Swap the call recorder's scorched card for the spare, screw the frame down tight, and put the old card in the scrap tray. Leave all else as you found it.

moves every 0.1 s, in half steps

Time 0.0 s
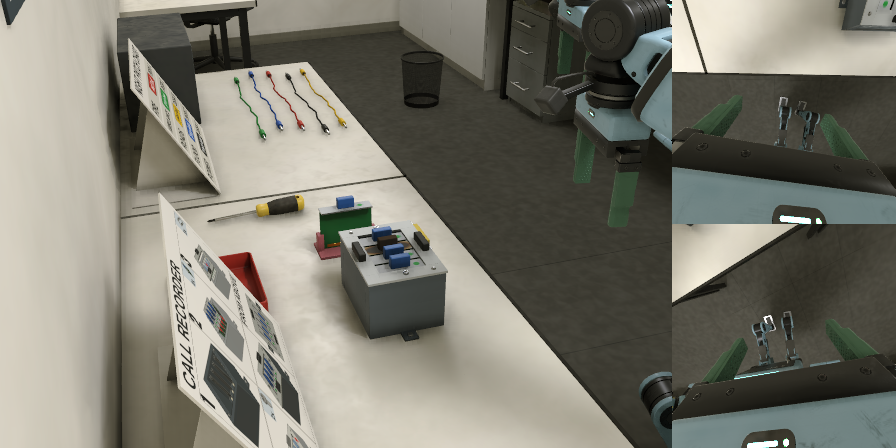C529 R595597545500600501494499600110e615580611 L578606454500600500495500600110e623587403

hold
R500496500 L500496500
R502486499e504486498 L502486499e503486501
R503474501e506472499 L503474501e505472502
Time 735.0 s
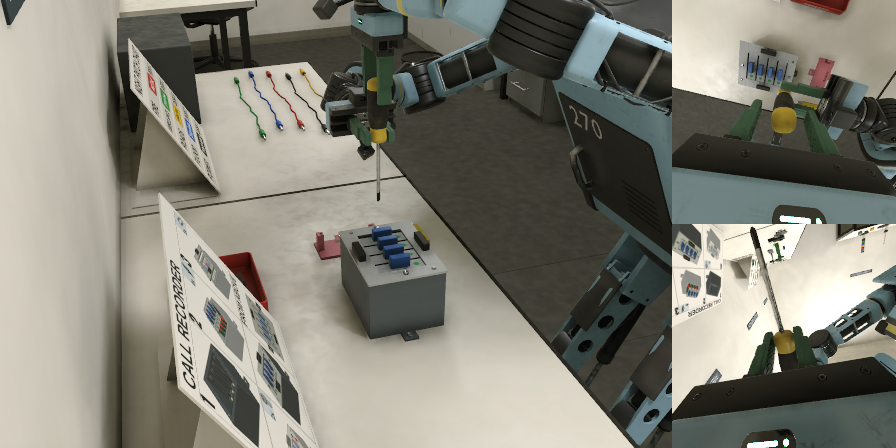C529 R512608517526500404596500526026e540626632 L512591520500600494473506596060e557552462

L503422501e526444526
L510430487
R498500501 L519442468
R493502505504496505500 L528468449503500501500
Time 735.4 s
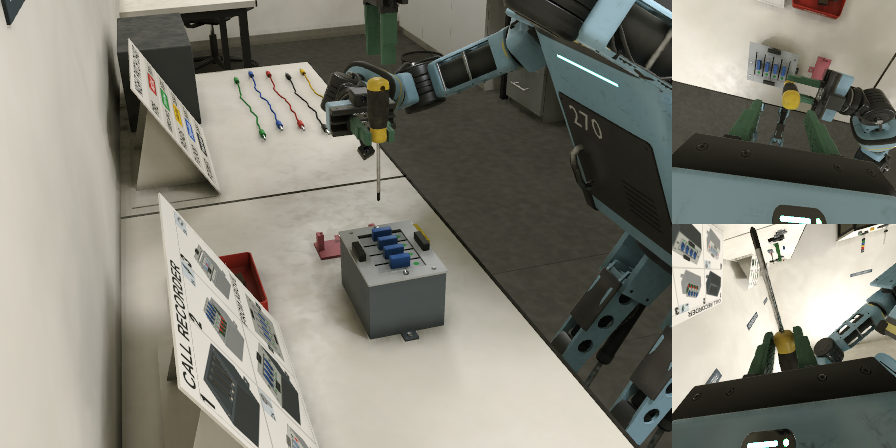C529 R512608517526500403597500526026e540626632 L514576517500600494473506596060e562542463

R490504513506492508500 L535494435
R486508519508488514500 L537504428e524496414
R480512526510486518500 L537504428502500499500
R478512531511484521500 L538502432
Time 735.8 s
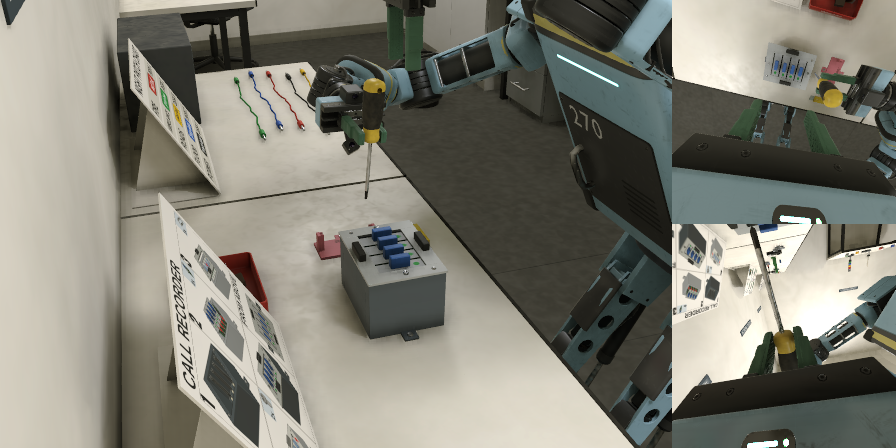C529 R509609521534508406594508534026e537623632 L522575502499600496473504596060e567541445

R476514536514482522500 L538504432
R474516537515480524500 L538500432
R475518539515480524500 L539500429502500499500e541504433
R477516538514480522500 L538500430
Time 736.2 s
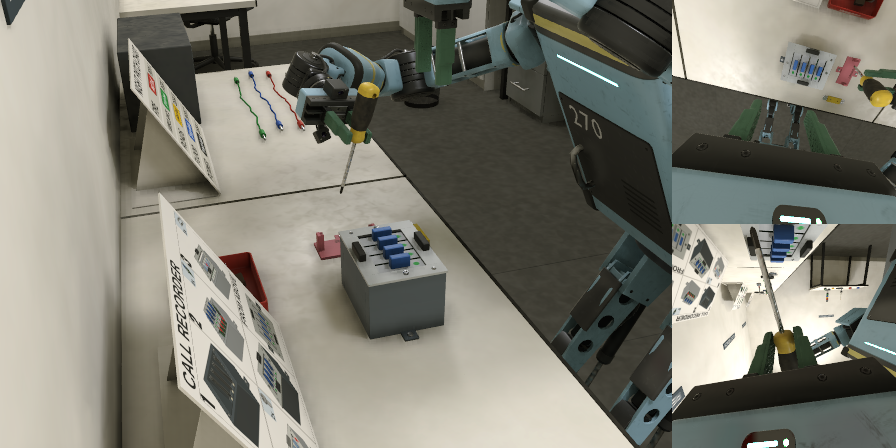C529 R503613529544525414585520549026e533618630 L530575486499600497473503596060e575543429

R474516537515480524500 L538500430
R473514540515480524500 L538500430502500499500
R473516540515482524500 L536502431
R473514538515482524500 L537504432e549516447
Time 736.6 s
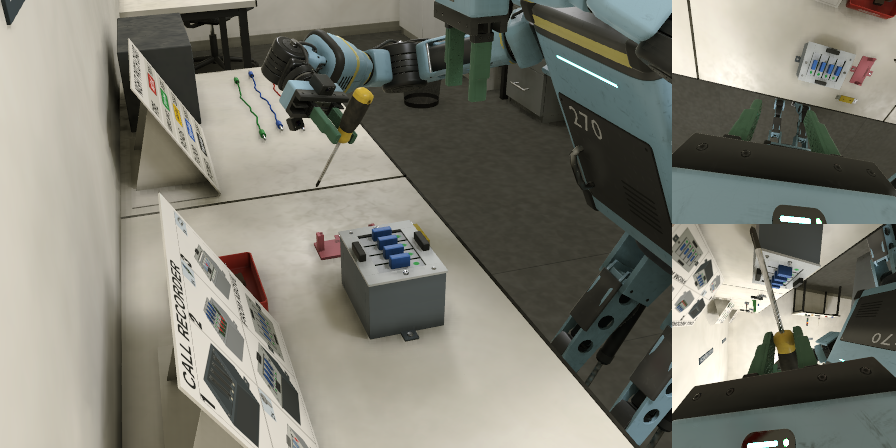C529 R498616538550543424572528563026e529612627 L538576471499600498473501596060e584547415

R471514538515480524500 L538504432501500497500
R471514538515480524500 L539504429
R471516538514480522500 L539504429502500499500
R471514538515480524500 L535502435e555518461
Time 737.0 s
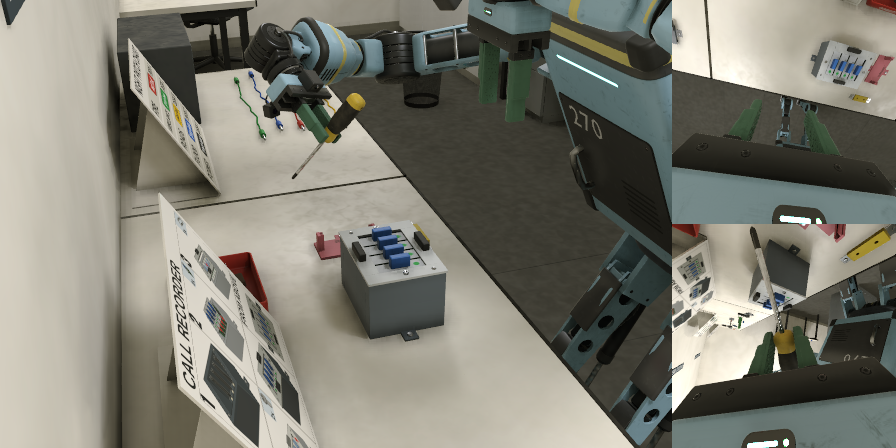C529 R491619547551559437556532576026e526606623 L547577455500600499473501596060e596552404

R471514538515482524500 L528500443
R470514541515482524500 L522498456
R470514541515480524500 L517500469500500500500
R469514539515480524500e494464496 L508502483
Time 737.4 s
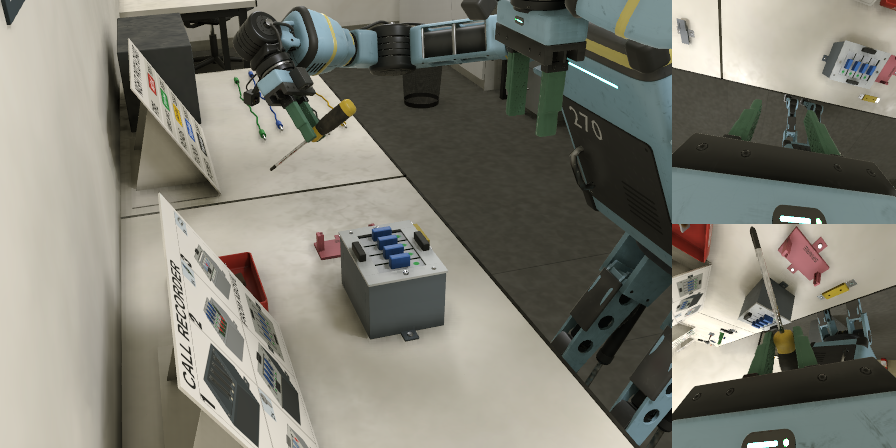C529 R485623556547574452538532587026e524601621 L552577445499600500474500596060e604555398

R469514539515482524500e494458502
R468514542515482524500e497462503
R468516542515480524500e497468503
R467512540515480524500
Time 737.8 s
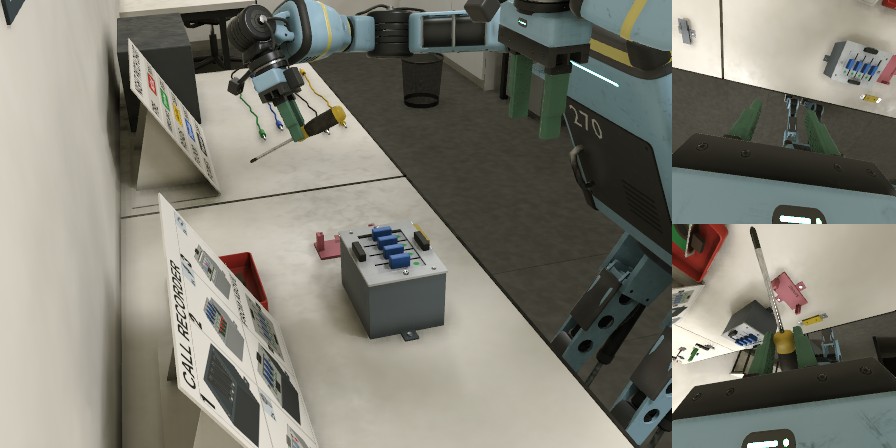C529 R479626564539585466521528594026e523593621 L552577444500600500473500596060e605555398

R467514540515482524500
R467512540513482525500
R468510542515480524500
R468512542515480524500
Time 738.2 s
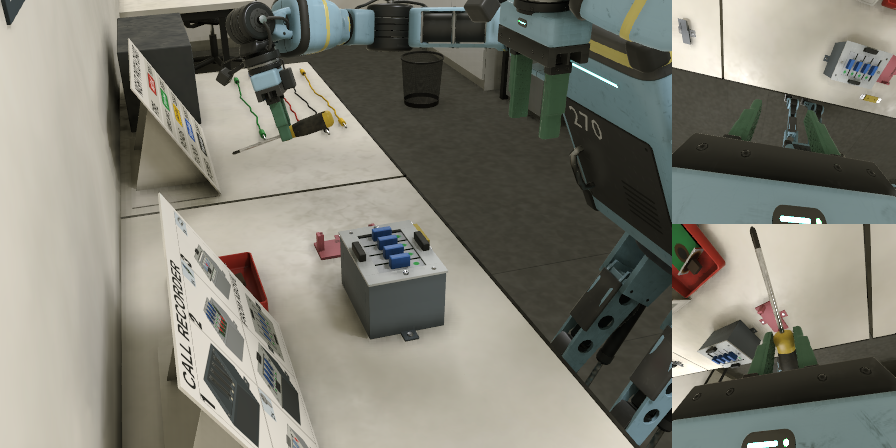C529 R471628573526594480502520598026e523590622 L552577444500600500473500596060e604555398

R467514540514480522500
R464518539514480522500
R462522538515482524500
R460542534512484523500
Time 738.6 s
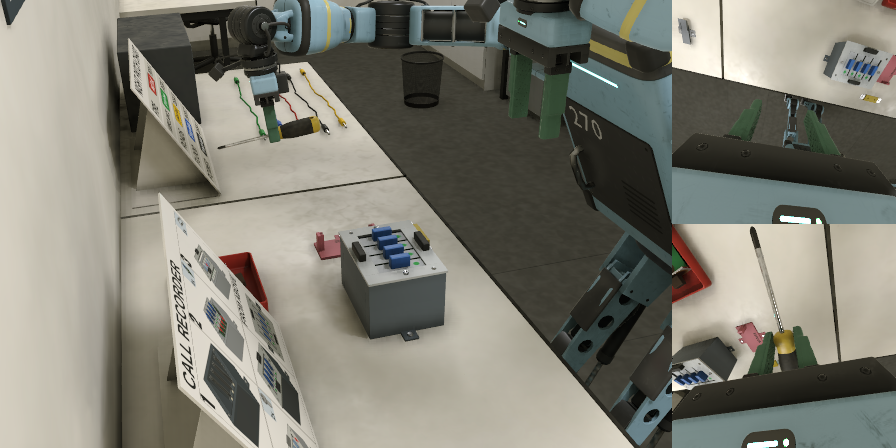C529 R463633582509599495483506598026e524589624 L552577444500600500473500596060e604555398

R462564527510486519500
R469580513507490512500
R476586499
R480586493
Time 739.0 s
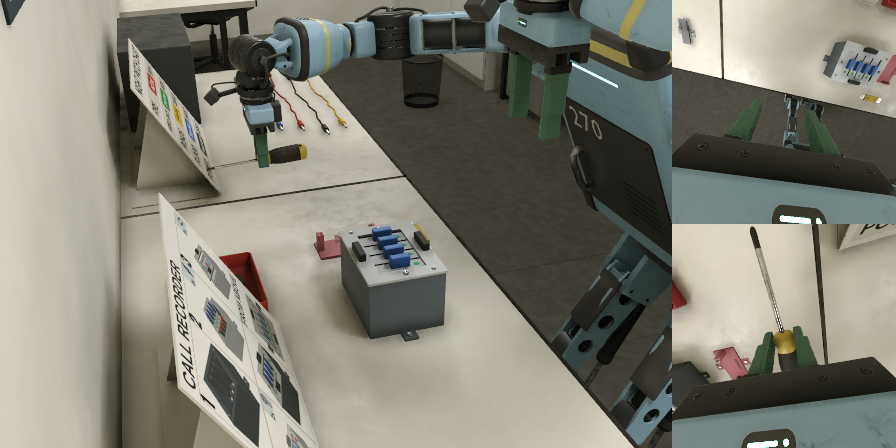C529 R456649586500600501475499597026e523596623 L552577445500600500473500596060e604555398

R484578494
R490562496
R492542497
R497522497
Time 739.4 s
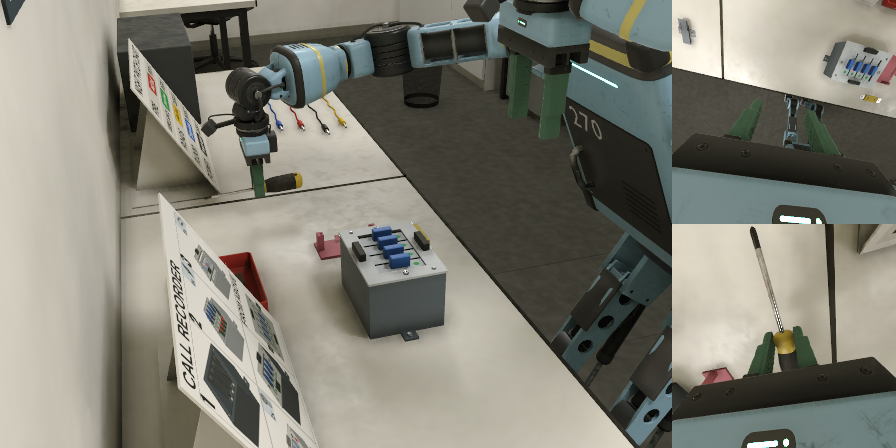C529 R453663585500600501475499597026e523601617 L552577445500600500473500596060e604555398

hold
hold
hold
R500500500
R500504500
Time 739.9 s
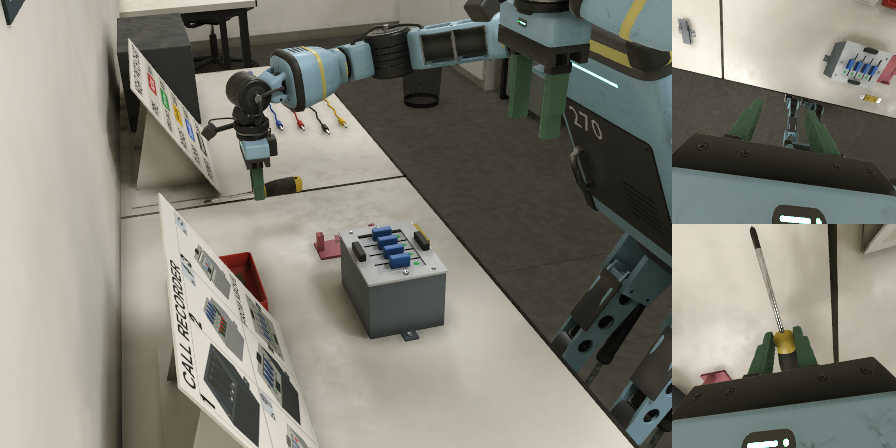C529 R453664585500600501475499597026e523602617 L552577445500600500473500596060e604555398

R500508500
R500510500
R501510502
R503510501
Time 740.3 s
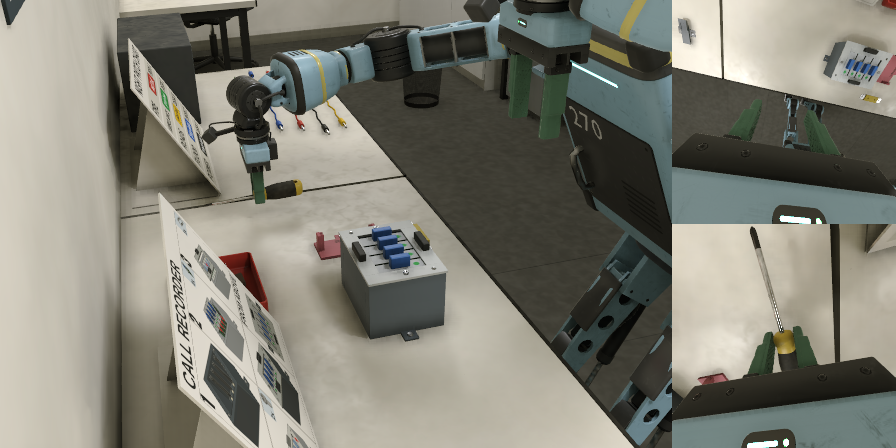C529 R453667585500600501475499597026e523603617 L552577444500600500473500596060e604555398

R501510502
R501510502
R500510500
R500510500
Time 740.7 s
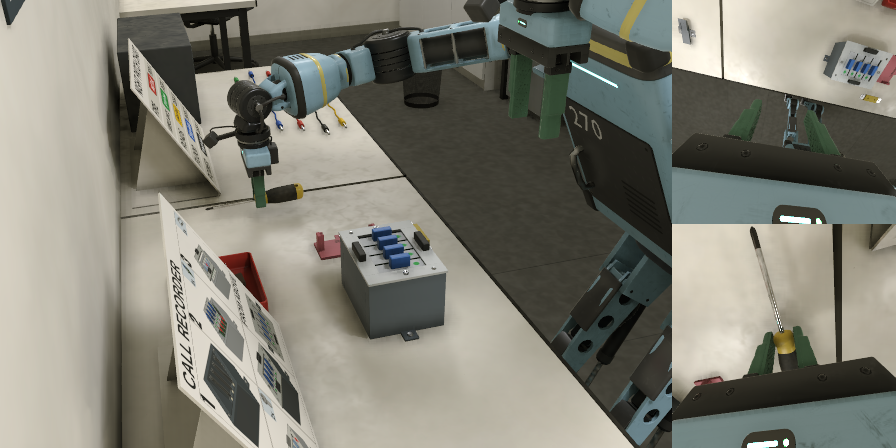C529 R453669585500600501475499597026e523604617 L552577444500600500473500596060e604555398

R500510500
R500510500
R500512500
R500512500
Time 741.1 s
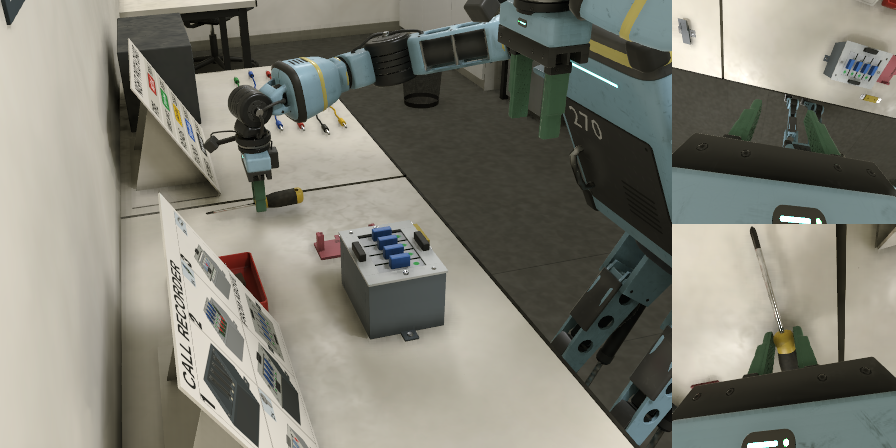C529 R453672585500600501475499597026e523605616 L552577444500600500473500596060e604555398

R502512499
R502510499
R500510500
R498508501
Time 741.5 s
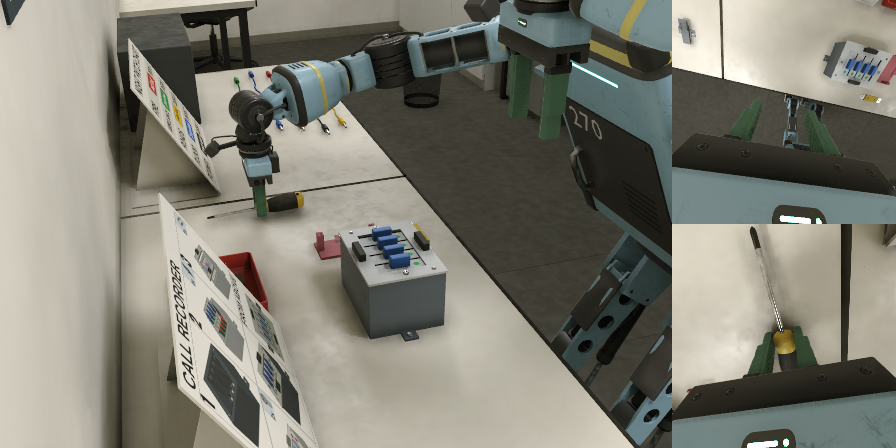C529 R453674585500600501475499597026e523606615 L552577444500600500473500596060e604555398

R498506501
R500504500
hold
R501502502
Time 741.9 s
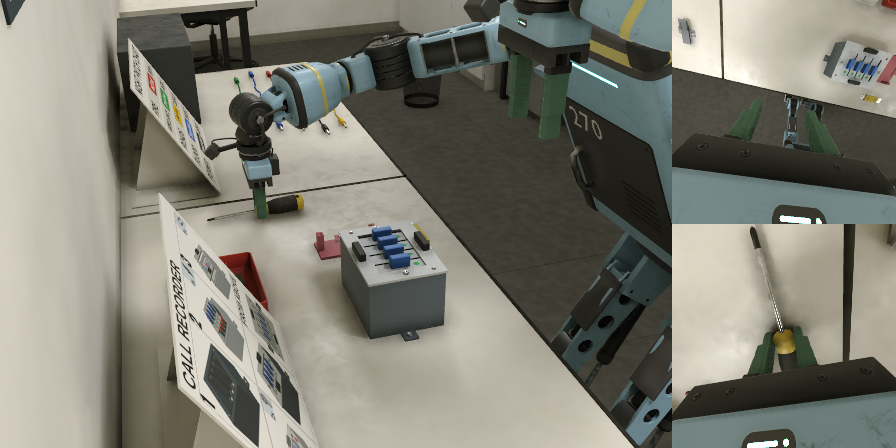C529 R453675585500600501475499597026e523606615 L552577444500600500473500596060e604555398

R499504503
R500504500
hold
R500504500
hold
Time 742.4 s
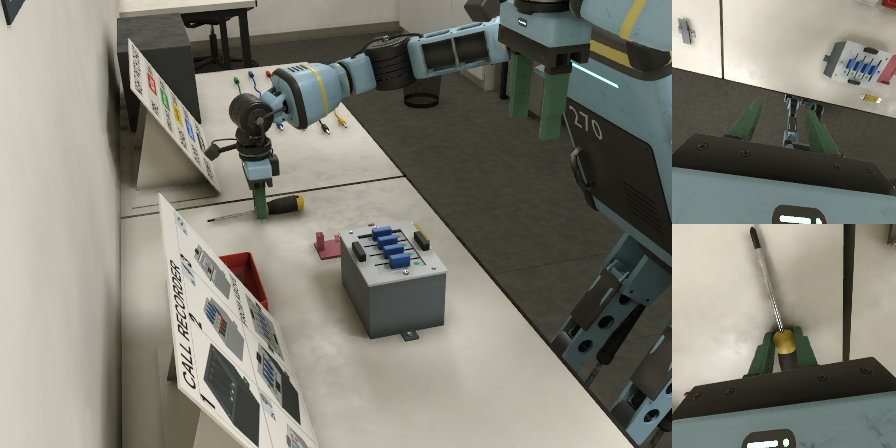C529 R453675585500600501475499597026e523607615 L552577444500600500473500596060e604555398

R500500500
hold
hold
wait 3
R500500500500500500522
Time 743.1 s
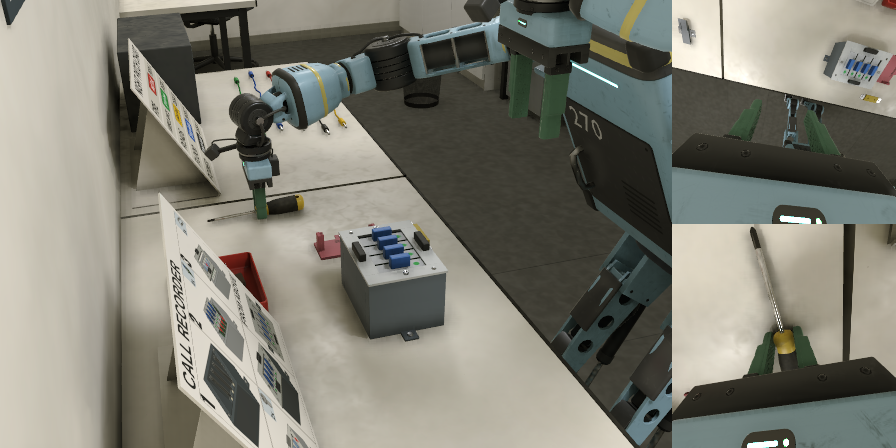C529 R453675585500600501475499597026e523607615 L552577444500600500473500596060e604555398

hold
hold
hold
hold
hold
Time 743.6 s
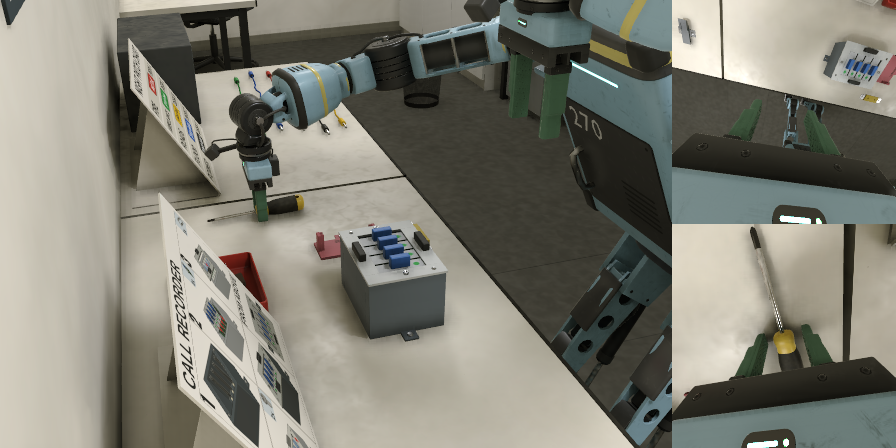C529 R453675585500600501475499597048e523607615 L552577444500600500473500596060e604555398

R500490500
R500480500
R500468500
R500458500
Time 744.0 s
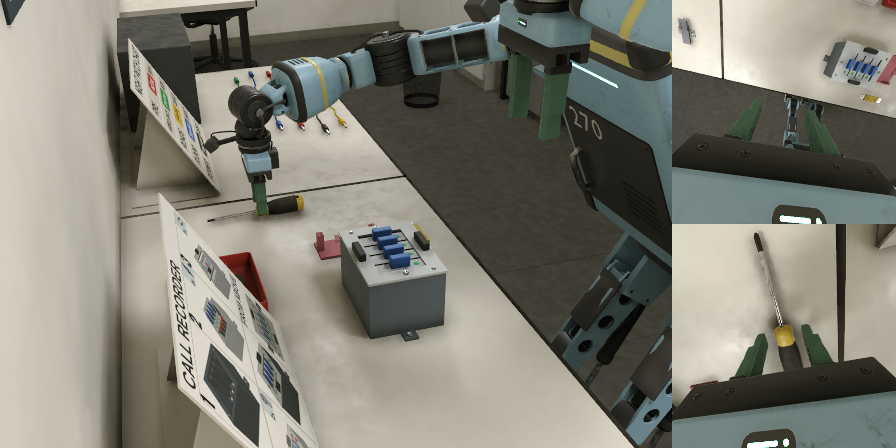C529 R453671585500600501475499597048e523605616 L552577444500600500473500596060e604555398

R499450498
R500446500
R504444500
R509446501500502500500
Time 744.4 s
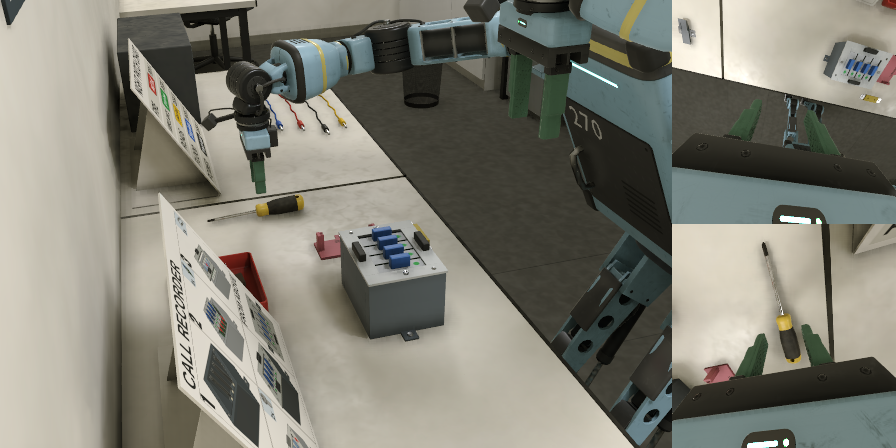C529 R454658585500600501476499597048e523600619 L552577444500600500473500596060e604555398

R515448500
R524450501500504500500
R532458499
R539462499499504498500
